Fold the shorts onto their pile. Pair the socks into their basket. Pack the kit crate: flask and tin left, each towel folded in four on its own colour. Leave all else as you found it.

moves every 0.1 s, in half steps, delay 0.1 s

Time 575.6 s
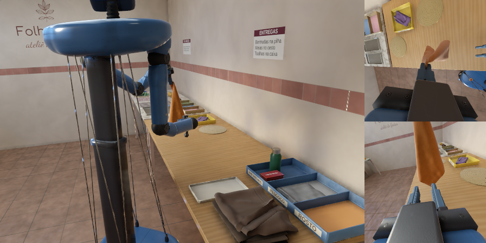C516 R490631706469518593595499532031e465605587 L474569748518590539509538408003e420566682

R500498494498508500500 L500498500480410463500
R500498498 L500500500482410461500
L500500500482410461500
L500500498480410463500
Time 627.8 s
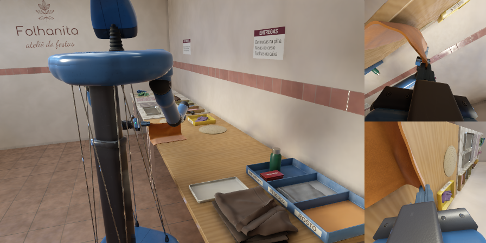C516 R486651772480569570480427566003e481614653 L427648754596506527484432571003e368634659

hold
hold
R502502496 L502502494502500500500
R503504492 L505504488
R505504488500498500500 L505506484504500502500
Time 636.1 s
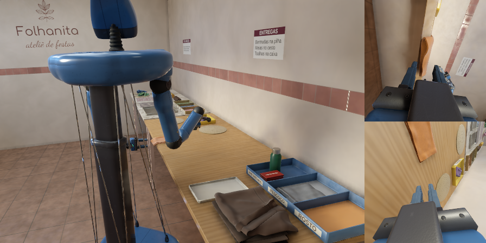C516 R516650717489569572490428568018e481636612 L422681732594506533506400501048e367637645

hold
hold
hold
L502500502
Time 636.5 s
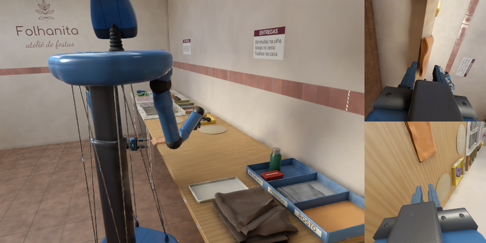C516 R516650717489569572490428568018e481636612 L422681732594506533506400501044e367637645

L506502504500500500505
L510504505
L514504505500500500506
L514504505
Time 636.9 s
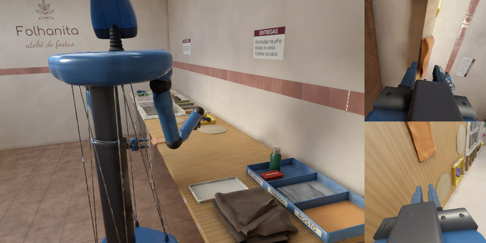C516 R516650717489569572490428568018e481636612 L424682733594506532506400501044e367637647

L516504505500500500508
L516504505
L516502505
L516500507
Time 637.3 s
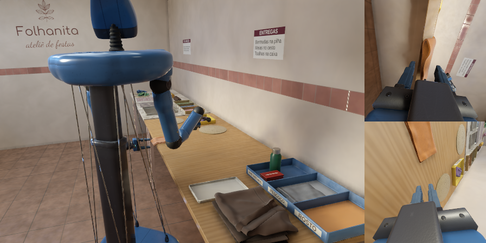C516 R516650717489569572490428568018e481636612 L427683734594506532506400501052e368637649

L518500507
L518500505
L520498505
L520498505
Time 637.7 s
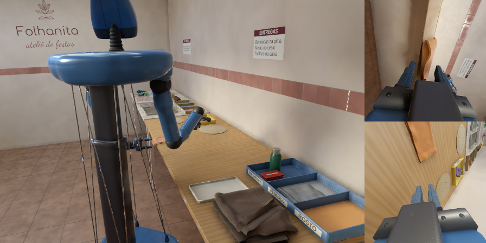C516 R516650717489569572490428568018e481636612 L431683736594506532506400501052e370636651

L518498505
L514500503
L510500503
hold
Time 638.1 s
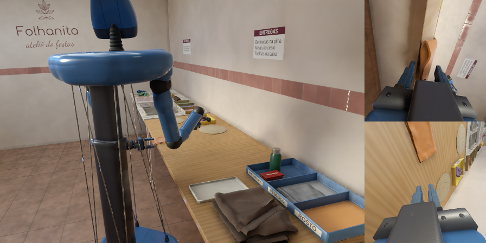C516 R516650717489569572490428568018e481636612 L435683737594506532506400501052e370636653

hold
hold
L500498500500500500493
hold
L500500500
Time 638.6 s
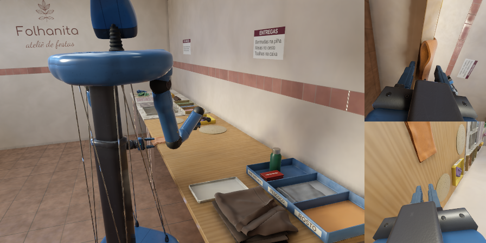C516 R516650717489569572490428568018e481636612 L435683737594506533506400501052e371635653

hold
hold
hold
L500498500500500500494
hold
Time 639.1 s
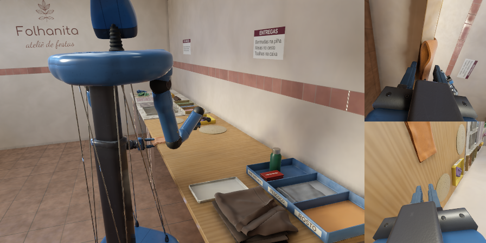C516 R516650717489569572490428568018e481636612 L435683737594506532506400501045e371635653

L502498500500500500493
hold
L500496498500500500492
L500496498
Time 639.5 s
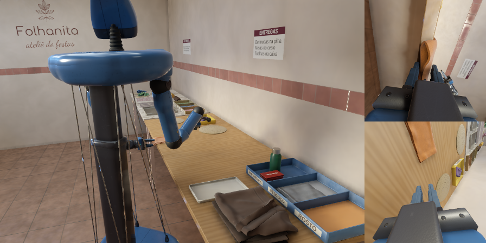C516 R516650717489569572490428568018e481636612 L436683737594506532506400501032e371635653

L500498498500500500494
L500496500
L502496500500500500493
L502496500
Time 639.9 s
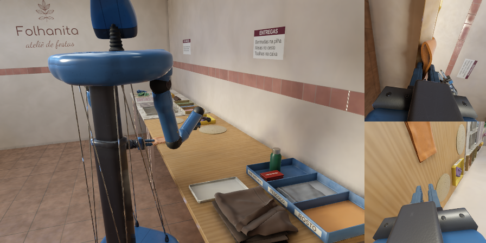C516 R516650717489569572490428568018e481636612 L436682737594506533506400501019e371636652

L500496500500500500493
L500498500500500500493
L500498500
hold
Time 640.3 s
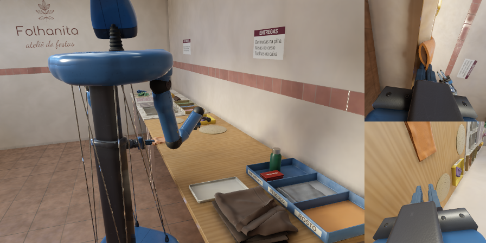C516 R516650717489569572490428568018e481636612 L436681737594506533506400501006e370636652

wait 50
L500498500
hold
L502498500
hold
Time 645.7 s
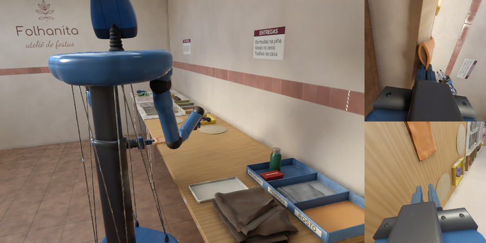C516 R516650717489569572490428568018e481636612 L436681737594506533506400501006e370636651

hold
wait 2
L498494500500500504500
L496490500497500508500
L496486500497500510500
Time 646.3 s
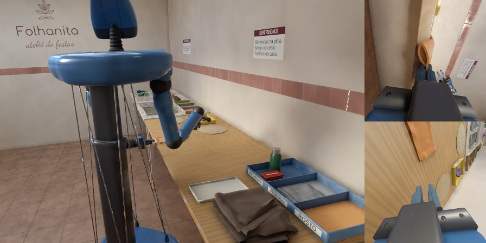C516 R516650717489569572490428568018e481636612 L436680737594507532507400501006e370636651

L496484496497500510500
L494480496495502512500
L492480497495500514500
L492480497495500514500
